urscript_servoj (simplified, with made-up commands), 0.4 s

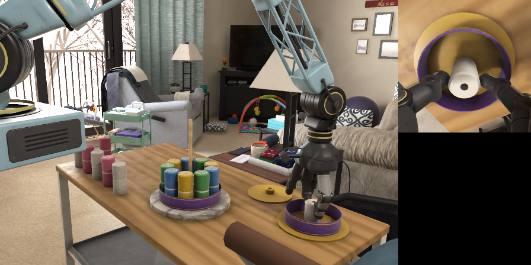R joints 36 55 3 92 -4 33 -76, 656 -408 58, 0 0 -100, 71 71 0, 42, tips 0 -34 176, 30 103 173, 0 31 178, -30 100 175. Torso joints 553. Camera -226 -736 473, 75 61 -24, 64 -77 1
servoj([0.6350, 0.9555, 0.0493, 1.6071, -0.0728, 0.5756, -1.3311])
rq_move(185)
set_thumb([0.000, -0.034, 0.176])
set_index([0.030, 0.103, 0.173])
set_middle([0.000, 0.031, 0.178])
set_ring([-0.030, 0.100, 0.175])
set_torso([0.553])

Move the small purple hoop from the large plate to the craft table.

rq_move(153)
set_thumb([0.000, -0.043, 0.176])
set_index([0.030, 0.118, 0.162])
set_middle([0.000, 0.041, 0.178])
set_ring([-0.030, 0.121, 0.160])
